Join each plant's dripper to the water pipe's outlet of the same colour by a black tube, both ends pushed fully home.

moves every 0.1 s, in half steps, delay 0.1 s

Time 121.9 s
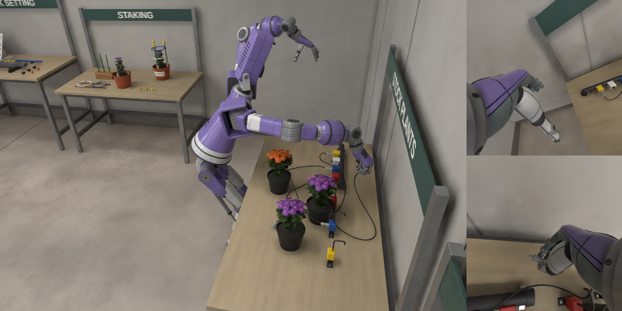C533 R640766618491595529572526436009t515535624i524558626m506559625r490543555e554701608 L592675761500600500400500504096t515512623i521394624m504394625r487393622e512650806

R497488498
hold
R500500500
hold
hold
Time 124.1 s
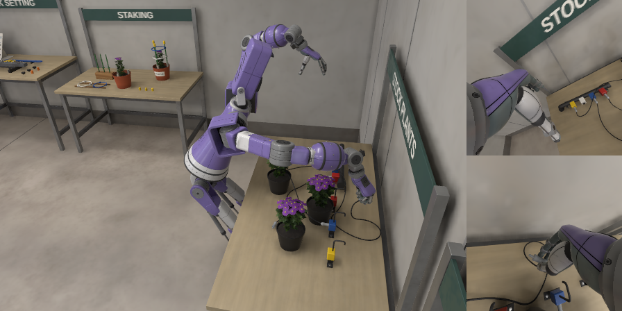C533 R623764559494595532563528427009t515535624i524558626m506559625r490543555e536700558 L592675706500600500401500514096t515512623i521394624m504394625r487393622e517651759

B498467488
B498470489
B499474491
B499477492
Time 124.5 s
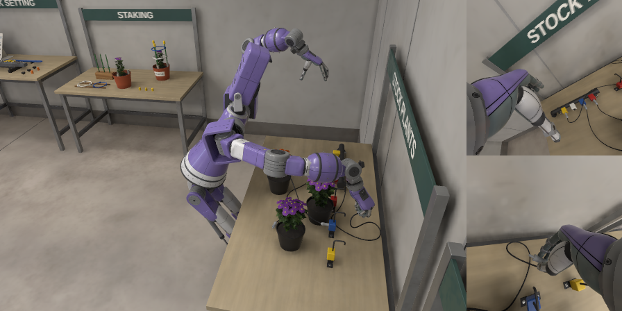C533 R616764538495595532560528425009t515535624i524558626m506559625r490543555e528700539 L590675685500600500402500518096t515512623i521394624m504394625r487393622e517651741

B499480493
B499484494
B500489496
B500494498
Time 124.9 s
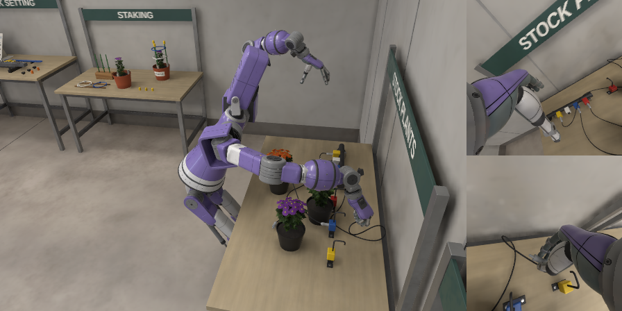C533 R612764528496595532558528424009t515535624i524558626m506559625r490543555e525700532 L589675676500600500402500520096t515512623i521394624m504394625r487393622e517651734

hold
hold
hold
hold
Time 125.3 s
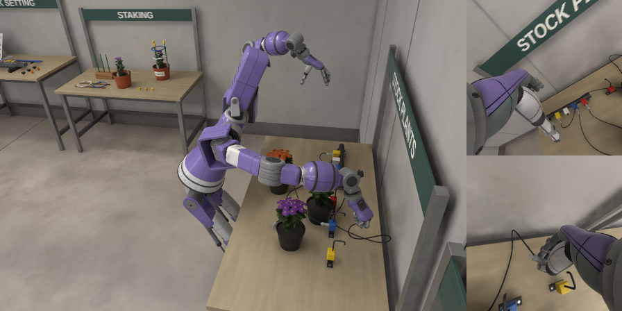C533 R611764526496595532558528424009t515535624i524558626m506559625r490543555e524700530 L588675675500600500402500520096t515512623i521394624m504394625r487393622e517651733

hold
hold
hold
R484502507502506505500
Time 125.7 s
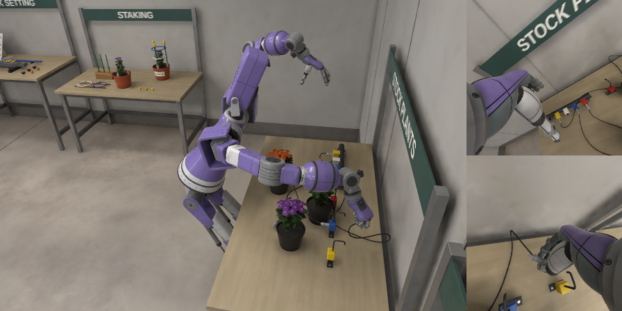C533 R611764526496595532558528424009t515535624i524558626m506559625r490543555e524700530 L588675675500600500402500520096t515512623i521394624m504394625r487393622e517651733

R467506514503512511500
R451508521505518516500
R440510526508522523500
R434512527510524524500
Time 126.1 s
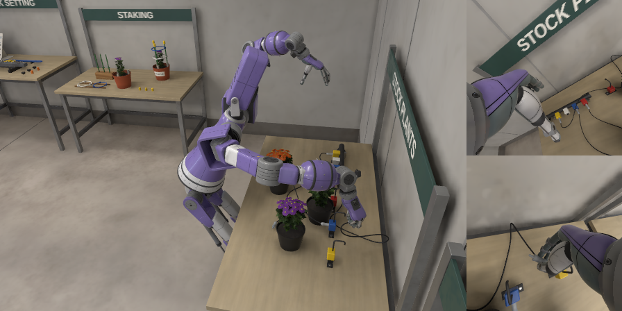C533 R603766530491593535548535419009t515535624i524558626m506559625r490543555e522699529 L588675675500600500402500520096t515512623i521394624m504394625r487393622e517651733

R432516523511528525500
R436518516512530520500
R434522511513530519500
R437524501513530517500
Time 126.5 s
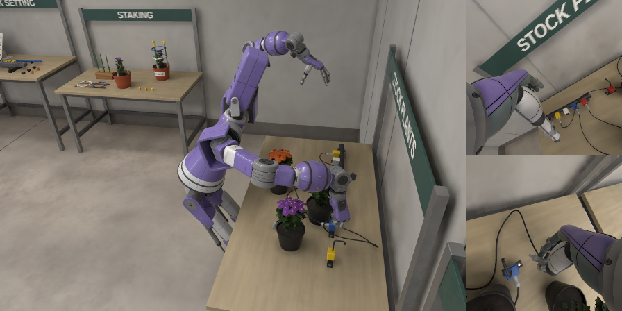C533 R587769535485587546521548415009t515535624i524558626m506559625r490543555e516699525 L588675675500600500402500520096t515512623i521394624m504394625r487393622e517651733

R438528492513532514500e465508480
R445532483511534509500e459510479
R453534473511536504500e461514480
R459540463509536500500
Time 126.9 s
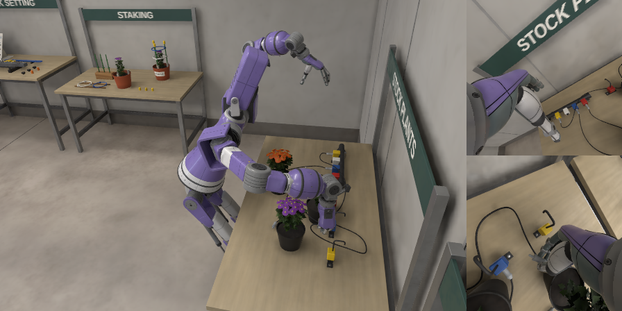C533 R576776532492582557496557418009t515535624i524558626m506559625r490543555e508702521 L588675675500600500402500520096t515512623i521394624m504394625r487393622e517650733

R462542453506534497500
R463548447506534494500
R467546445504534493500
R473544450503528495500
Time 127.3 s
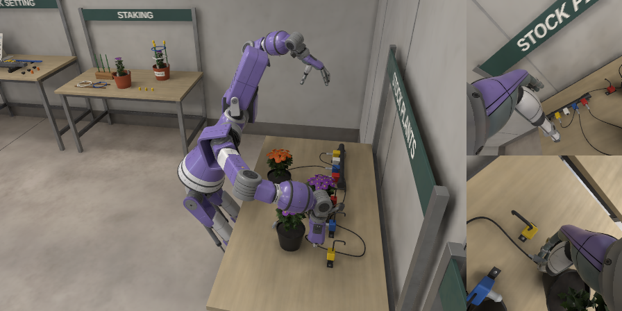C533 R570784524508579560480560423009t515535624i524558626m506559625r490543555e501706518 L588675675500600500402500520096t515512623i521394624m504394625r487393622e517650733

R485542457502520497500
R497534469
R504528481
R505516491
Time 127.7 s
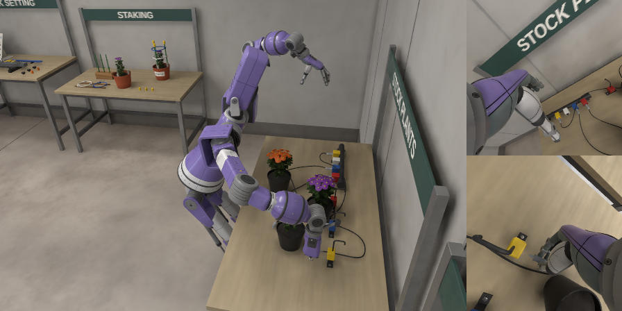C533 R568793515517578560472562427009t515535624i524558626m506559625r490543555e498710517 L588675675500600500402500520096t515512623i521394624m504394625r487393622e517650733

hold
hold
R500500500498502499500
R500500500
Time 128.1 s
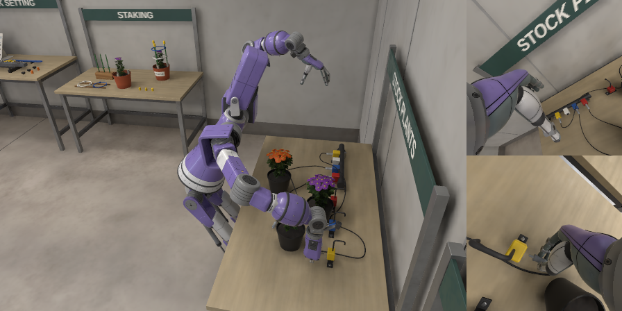C533 R568793515517579560472562426009t515535624i524558626m506559625r490543555e499710517 L588675675500600500402500520096t515512623i521394624m504394625r487393622e517650733

R500500500500500500500
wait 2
R506498501499502497500
R512496500498502495500t501515495m500492496r500501500
R514498499498502495500
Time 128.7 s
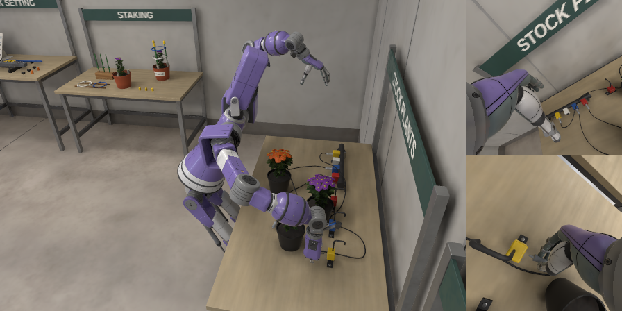C533 R568793515518579559472562426009t515535624i524558626m506559625r490543555e498710517 L588675675500600500402500520096t515512623i521394624m504394625r487393622e517650733

R513500498
R513500498
R513500498
hold
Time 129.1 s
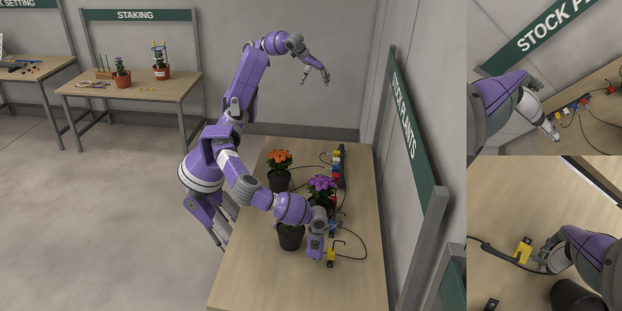C533 R571793514521578558473562426008t515535624i524558626m507559625r490543555e500710517 L588675675500600500402500520096t515512623i521394624m504394625r487393622e517650733

hold
hold
R507500499t503524490i498487495m499488494r500499501
R510500499t505536482i496481492m498483491
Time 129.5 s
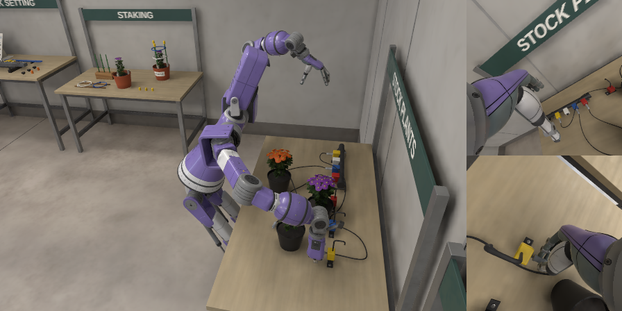C533 R572793514520579558473562426008t515535624i524557626m507559625r490543556e501711518 L588675675500600500402500520096t515512623i521394624m504394625r487393622e517650733

R514498499t505536481i496481491m498482490
R515498497t506536481i497480491m500481490
R515498497
R519496499r500501499
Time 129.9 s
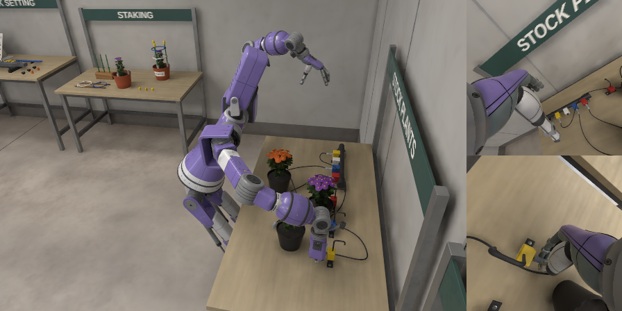C533 R573793514520579558472562426007t514536624i524557625m507559625r490543556e503711518 L588675675500600500402500520096t515512623i521394624m504394625r487393622e517650733

R521496500
hold
hold
Rt508536481i493483492m499482490
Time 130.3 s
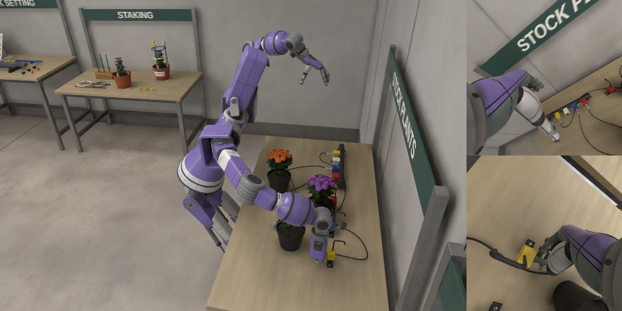C533 R573794513519579558472562426006t512536624i527555625m506559625r490543555e504711518 L588674675500600500402500520096t515512623i521394624m504394625r487393622e517650733

R520496502
hold
hold
Ri497480491
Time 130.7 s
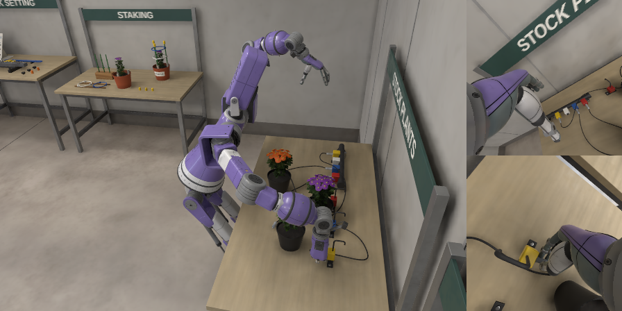C533 R575793513520579558472562426006t511537623i523557625m503559625r490544555e504711519 L588675675500600500402500520096t515512623i521394624m504394625r487393622e517650733

hold
R502500501500500500500t504519493i499489496m501490496
R503498504t499500500i499500500m500499500
R503498506499498497500t499499500i499501500m500501500
Rt500499500i499501500m500502500
R497492496501500498500t500499499i500501499m500502499
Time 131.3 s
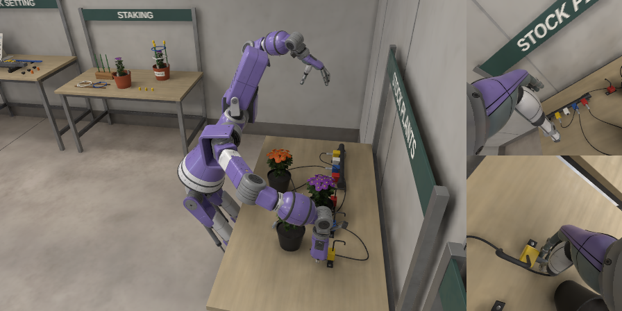C533 R575793514520579558473562426011t511535624i523560626m503561626r490544555e504711518 L588675675500600500402500520096t515512623i521394624m504394625r487393622e517650733

R490478485t500498499i500501499m500502499
R480458475500500500500t502491500i500508499m501508499r500498504
R471438470497500501500t503492501m502506500r500497506
R464424470496498503500i501506500m502503500r500498507
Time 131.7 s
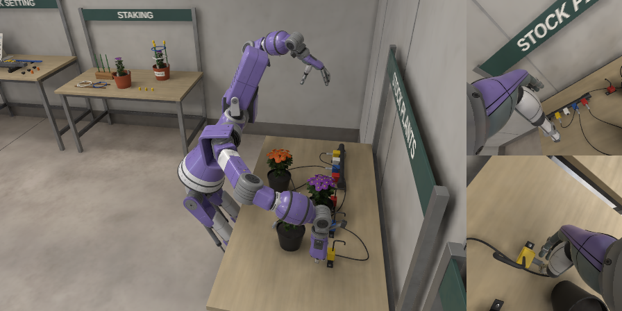C533 R573788511521579558473562426016t511532623i523562625m503565625r490543556e501710517 L589675675500600500402500520096t515512623i521394624m504394625r487393622e517650733

R461420476496498503500t502498501r500499506
R461416480495498504500m501499500r500500504
R461416480495498504500r500500503
R466428483496498503500
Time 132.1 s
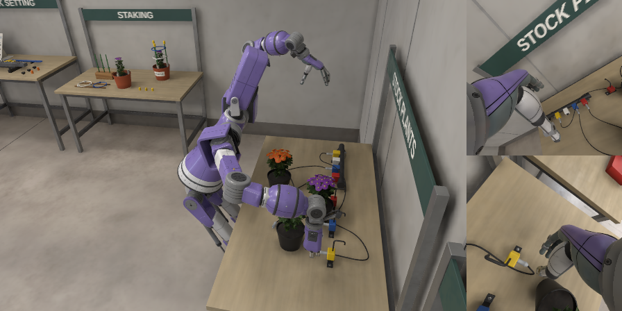C533 R564769505519581555473558424027t514526625i524568625m506568625r490541565e488705515 L588675675500600500402500520096t515512623i521394624m504394625r487393622e517650733

R476450489
R487470495499500502500
R495488497
hold
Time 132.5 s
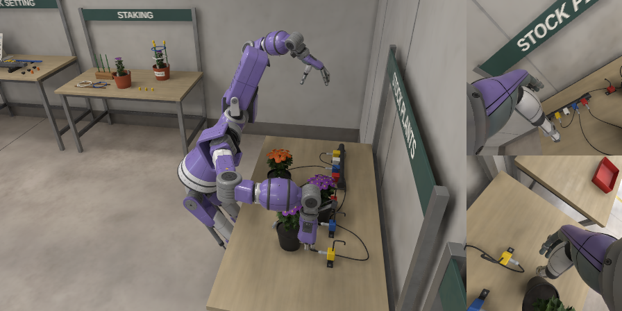C533 R559760502518582554472557423027t514526625i524568625m506568625r490541566e485704514 L588675675500600500402500520096t515512623i521394624m504394625r487393622e517650733

hold
hold
B500498496
B500493484
B499486467
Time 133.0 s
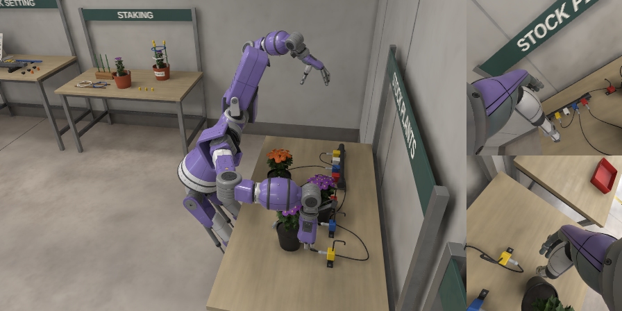C533 R559760502518582554472557423027t514526625i524568625m506568625r490541566e484704514 L588675674500600500402500521096t515512623i521394624m504394625r487393622e517650732

B498479451
B497474439
B497472434
B497471431
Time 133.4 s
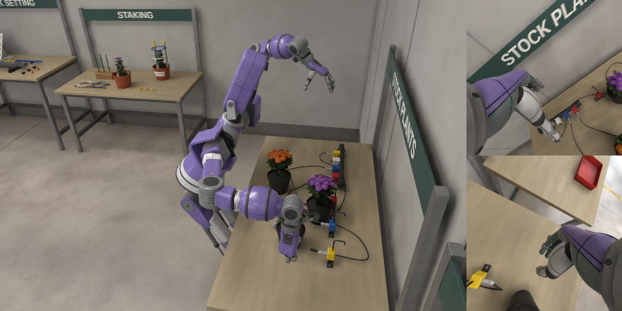C533 R533760481526582551460557428027t514526625i524568625m506568625r490541566e457704504 L589675647500600500407500536096t515512623i521394624m504394625r487393622e529650712

B497472434
B497476444
B498482458
B499489474
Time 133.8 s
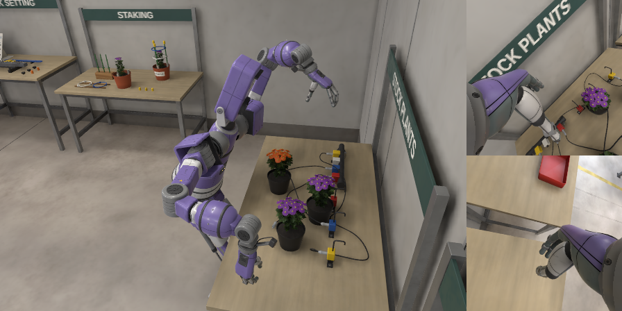C533 R502760463534582546449557436027t514526625i524568625m506568625r490541566e435704499 L584675617500600500414500551096t515512623i521394624m504394625r487393622e535650695

B500496490
hold
hold
hold
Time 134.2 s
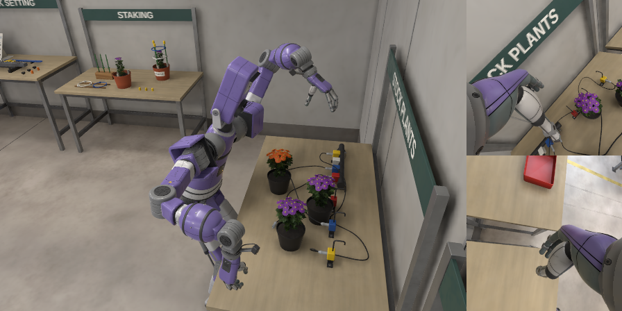C533 R493760460536582544446557438027t514526625i524568625m506568625r490541566e428704498 L583675610500600500416500554096t515512623i521394624m504394625r487393622e537650690

hold
hold
hold
hold
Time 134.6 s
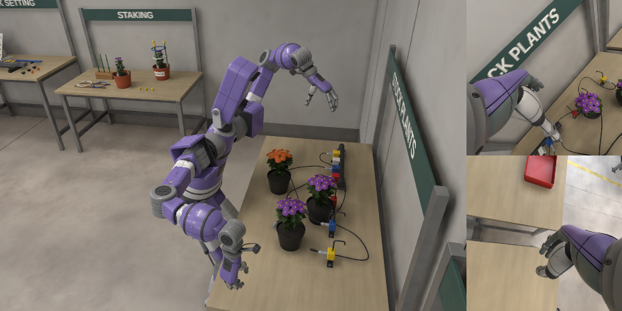C533 R493760460536582544446557438027t514526625i524568625m506568625r490541566e428704498 L582675610500600500416500554096t515512623i521394624m504394625r487393622e537650690

hold
Lr500504501
Li501500500m501500500r500524499
Li502500500m502500500r501558481
Li502500500r502559455
